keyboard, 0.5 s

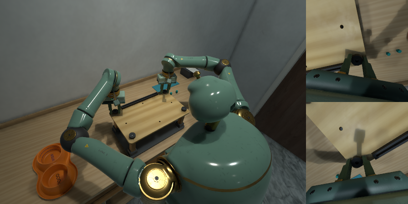R 123 604 783, 0 100 0, -97 0 -24, 31. L -155 603 581, 0 100 0, -99 0 -15, 31. Base. Camera 772, 5 67 74, 100 -8 0

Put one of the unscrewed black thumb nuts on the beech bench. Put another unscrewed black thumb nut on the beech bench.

R> e52 z11 L> d1 f1 e52 z11
